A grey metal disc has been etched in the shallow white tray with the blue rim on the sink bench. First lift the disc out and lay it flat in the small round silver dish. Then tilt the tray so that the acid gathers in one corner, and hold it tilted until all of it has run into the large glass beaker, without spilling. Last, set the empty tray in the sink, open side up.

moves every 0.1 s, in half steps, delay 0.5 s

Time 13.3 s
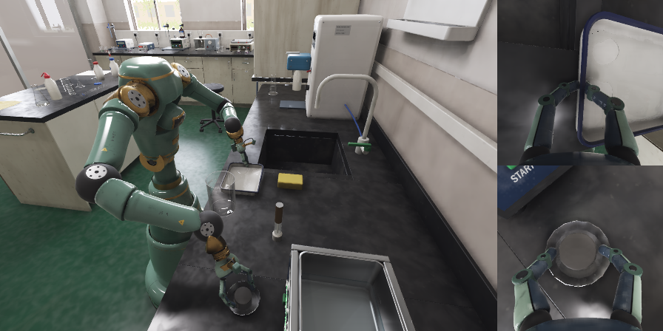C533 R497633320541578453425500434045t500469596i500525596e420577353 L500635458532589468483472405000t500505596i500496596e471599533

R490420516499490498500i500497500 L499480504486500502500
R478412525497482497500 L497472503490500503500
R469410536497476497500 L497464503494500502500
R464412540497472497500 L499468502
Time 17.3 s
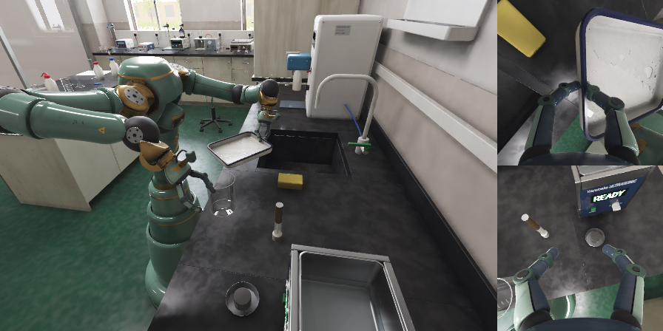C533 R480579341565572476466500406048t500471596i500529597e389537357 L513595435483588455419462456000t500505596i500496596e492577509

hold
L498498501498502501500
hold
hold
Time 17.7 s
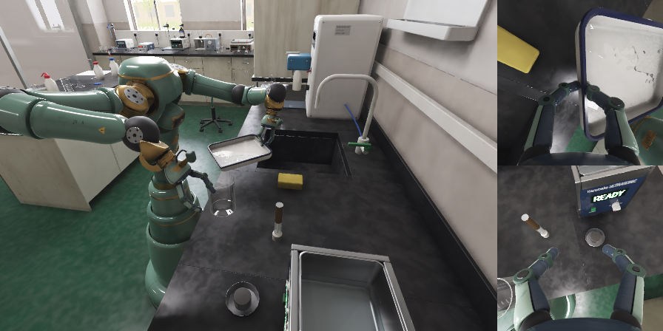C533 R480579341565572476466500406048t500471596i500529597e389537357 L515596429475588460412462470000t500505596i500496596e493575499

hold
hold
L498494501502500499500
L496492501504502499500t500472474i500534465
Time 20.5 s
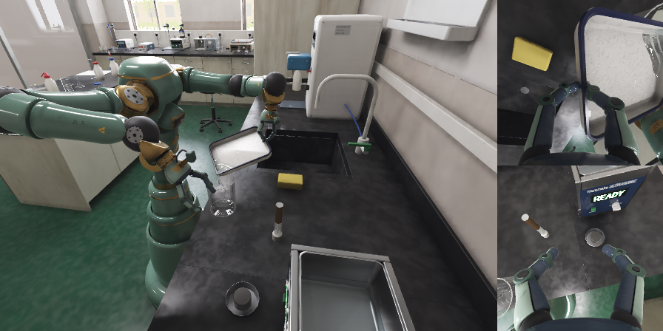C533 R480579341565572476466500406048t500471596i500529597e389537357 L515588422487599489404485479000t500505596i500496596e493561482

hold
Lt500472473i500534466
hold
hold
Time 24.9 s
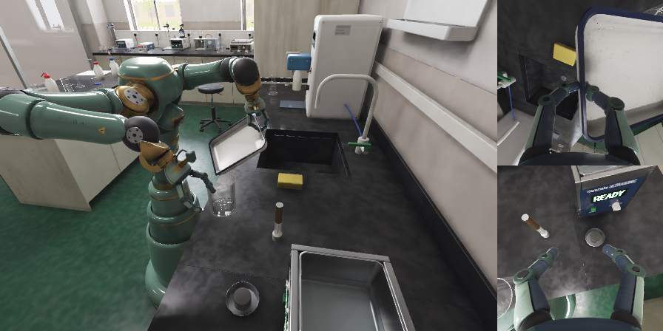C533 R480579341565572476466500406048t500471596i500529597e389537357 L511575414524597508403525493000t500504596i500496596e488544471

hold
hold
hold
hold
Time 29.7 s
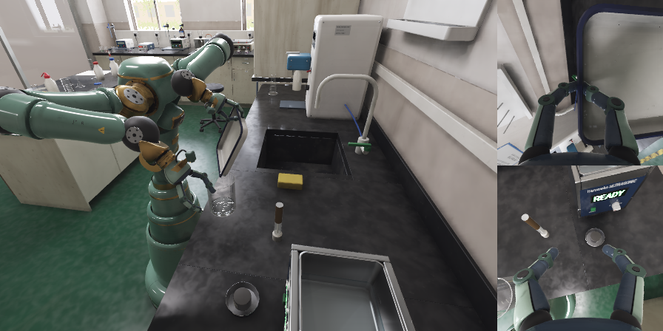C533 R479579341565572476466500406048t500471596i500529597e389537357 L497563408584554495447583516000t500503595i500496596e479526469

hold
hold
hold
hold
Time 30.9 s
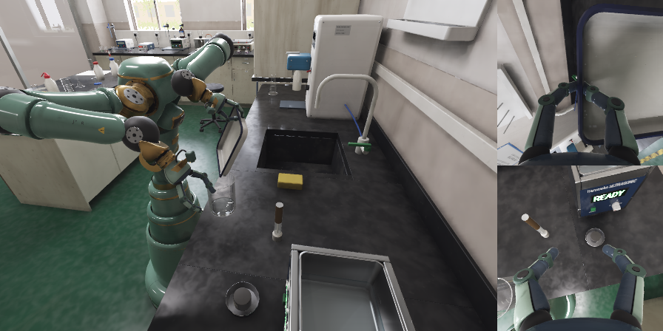C533 R479579341565572476466500406048t500471596i500529597e389537357 L497563408584554495447583516000t500503595i500496596e479526469

L511498507498494515500
L518500511499490523500
L520502513498488530500
L525502513498488534500
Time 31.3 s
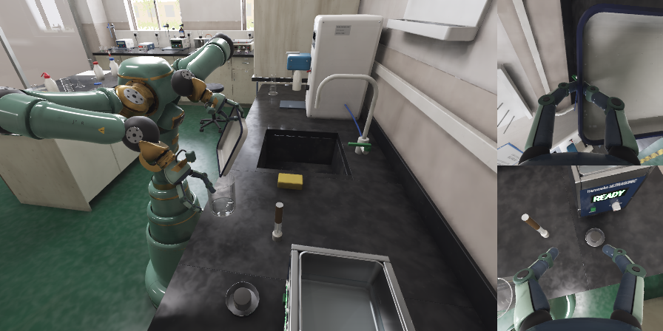C533 R479579341565572476466500406048t500471596i500529597e389537357 L497563408584554495447583516000t500503595i500496596e479526469

L527502515498488534500
L525502515498486534500
L525502515498486536500i500534464
L527502513496488537500
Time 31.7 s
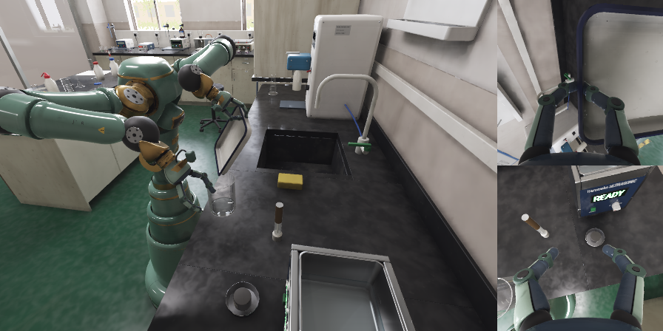C533 R479579341565572476466500406048t500471596i500529597e389537357 L500564409576565499436576512000t500503595i500496596e481528470

L527504515496486535500
L525506522495484533500
L523510527492480529500
L519514534487476525500
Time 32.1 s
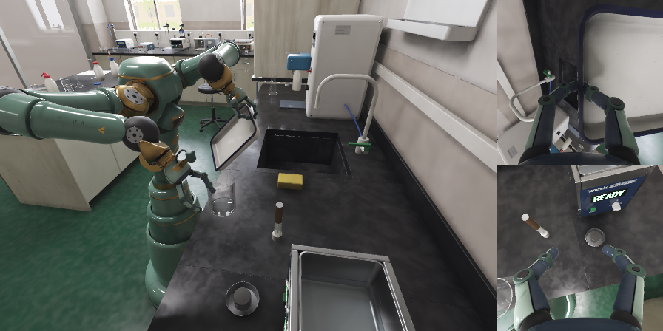C533 R480579341565572476466500406048t500471596i500529597e389537357 L506565412557582505418557504000t500503595i500496596e484531473

L515520542482472518500
L512524548482470510500
L509524550481470506500
L506524548479468506500
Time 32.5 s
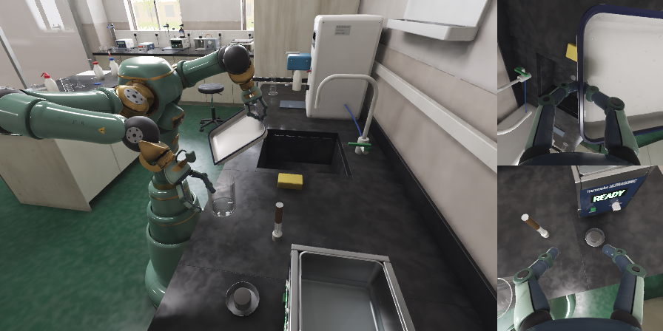C533 R480579341565572476466500406048t500471596i500529597e389537357 L511567415534594507406534492000t500504595i500496596e486535474

L506526548479468506500
L506526548481468506500
L506524548481468506500
L506524548479468506500
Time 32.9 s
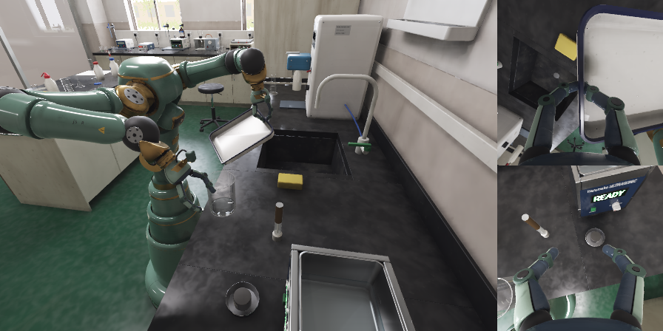C533 R480579341565572476466500406048t500471596i500529597e389537357 L515572424522598500407521469000t500504595i500496596e491539483

L506526548479470506500
L508526548481470506500
L508526548481468506500
L506524548479468506500
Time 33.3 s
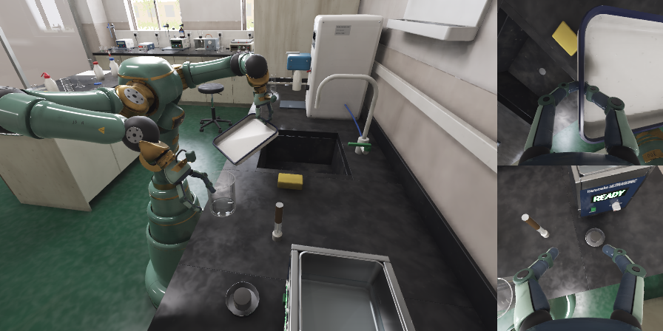C533 R480579341565572476466500406048t500471596i500529597e389537357 L517578434519598490417511445000t500504595i500496596e494545497

L506524548479468506500
L508524548481468506500
L509524543483468505500
L510522541485466505500
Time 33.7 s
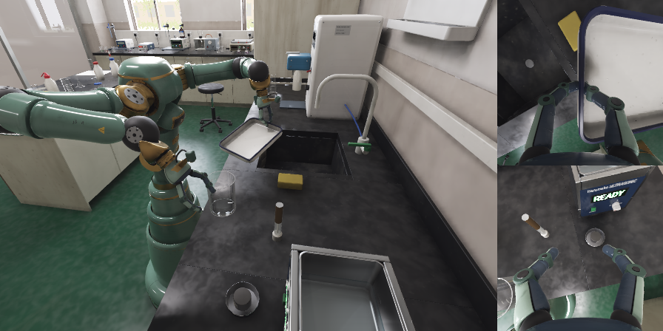C533 R480579341565572476466500406048t500471596i500529597e389537357 L519584444519596480433498426000t500504595i500496596e494550511

L510520539485466506500
L509518537485466506500
L510516533487464506500
L511514530490464507500
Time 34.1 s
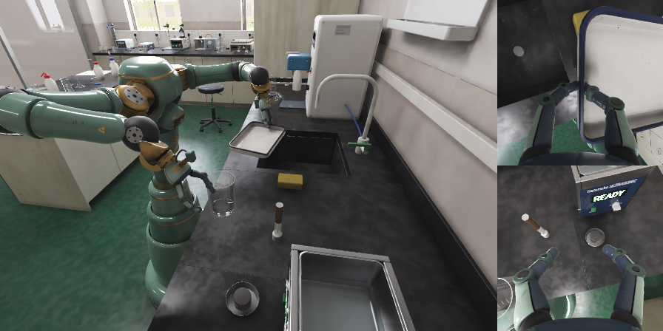C533 R479579341565572476466500406048t500471596i500529597e389537357 L521590453521593471453484413000t500504595i500496596e492556524

L512512526492464507500
L513510523492464509500
L513508521495464510500
L514506519497464509500
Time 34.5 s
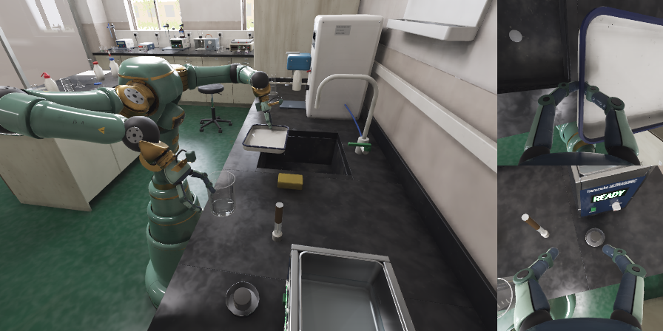C533 R480579341565572476466500406048t500471596i500529597e389537357 L524595462526591468481472406000t500504595i500496596e487561533

L515504514497464509500
L516502512497464509500
L514502512499464511500
L514502512499464511500
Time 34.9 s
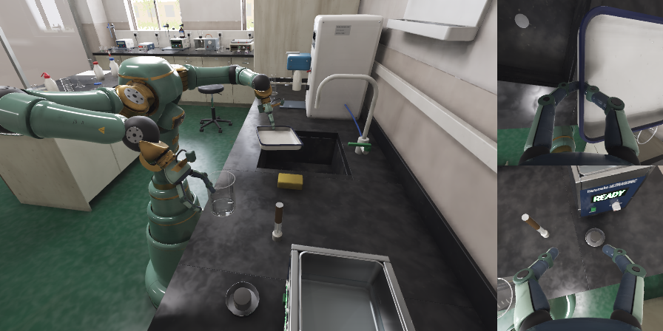C533 R480579341565572476466500406048t500471596i500529597e389537357 L526598466528591470506467406000t500504595i500496596e486562535

L516502510499466511500
L516500510499466511500
L516500510501464510500
L516502510500464508500
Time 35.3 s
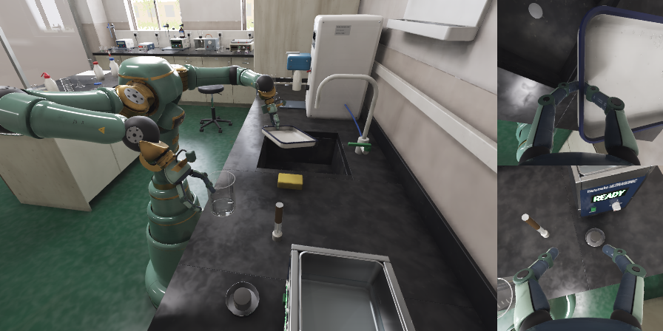C533 R480579341565572476466500406048t500471596i500529597e389537357 L530599469529593476534467412000t500504595i500496596e486563535

L516502512498464509500
L514502512499464511500
L516502510499464511500
L516500510501464510500
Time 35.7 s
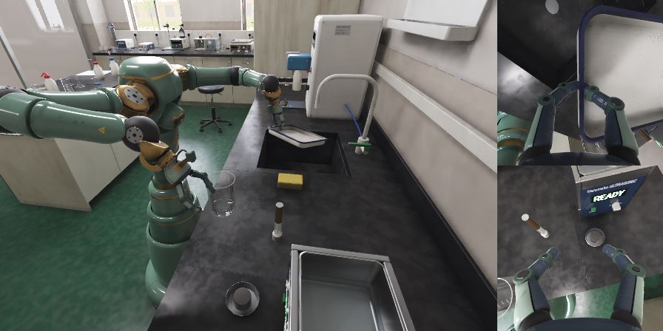C533 R480579341565572476466500406048t500471596i500529597e389537357 L534600472526595484559472424000t500504595i500496596e488563532

L516502512501464510500
L516510512498466509500
L516522510498466509500
L519550509500468508500t500474477i500535463
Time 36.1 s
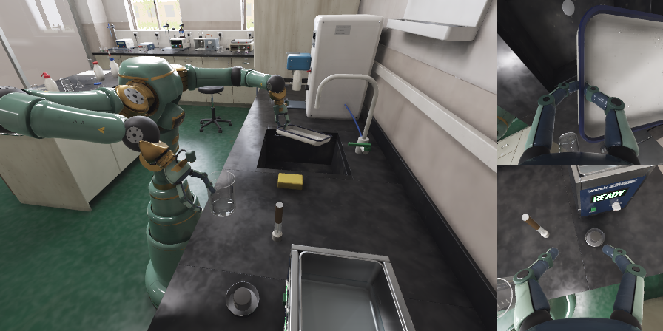C533 R480579341565572476466500406048t500471596i500529597e389537357 L538601474520598492581478446000t500504595i500496596e490563527

L519576507500474506500
L514584504499486502500
L509580502500496500500
L504560501
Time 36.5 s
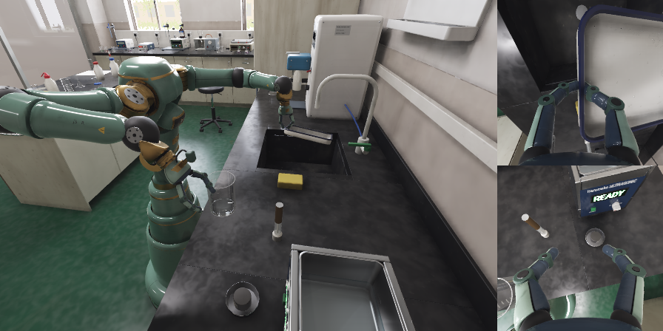C533 R480579341565572476466500406048t500471596i500529597e389537357 L542603476515599496593485467000t500504595i500496596e491563524

L502536501
L501516502
hold
hold
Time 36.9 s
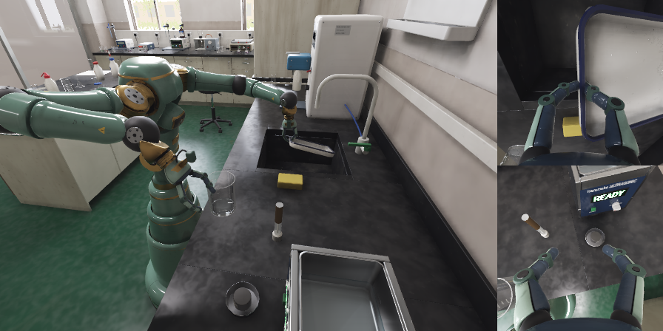C533 R480579341565572476466500406048t500471596i500529597e389537357 L545620477511599498598489482000t500504595i500496596e492570518

hold
hold
hold
Le507482496
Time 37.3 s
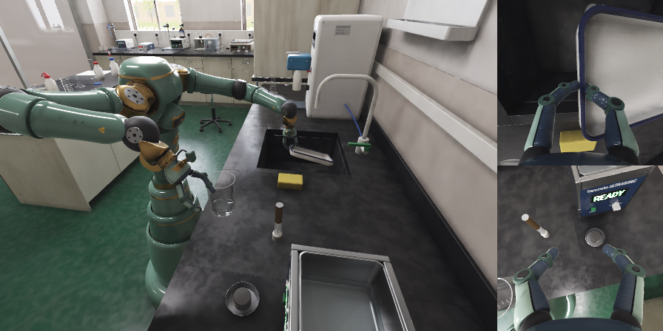C533 R480579341565572476466500406048t500471596i500529597e389537358 L546627477511599498598489482000t500504596i500496596e492574515

Le511462495
Le510458493
Le509458489
Le508460485
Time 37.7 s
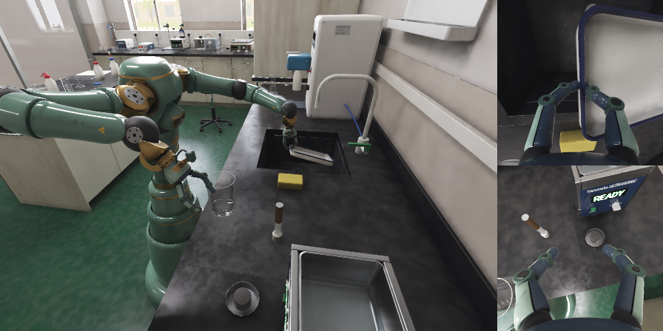C533 R480579341565572476466500406048t500471596i500529597e389537357 L546627477511599498598489482000t500504596i500496596e492574515

Le509464481
Le508464477
Le506468477
Le506468471
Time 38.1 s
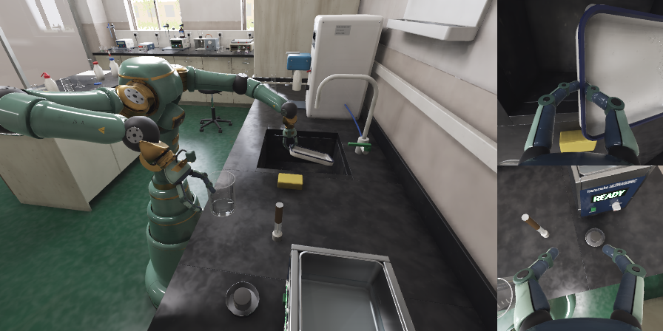C533 R480579341565572476466500406048t500471596i500529597e389537357 L546627477511599498598489481000t500504596i500496596e493568515

Le504472472
Le504478472
hold
hold
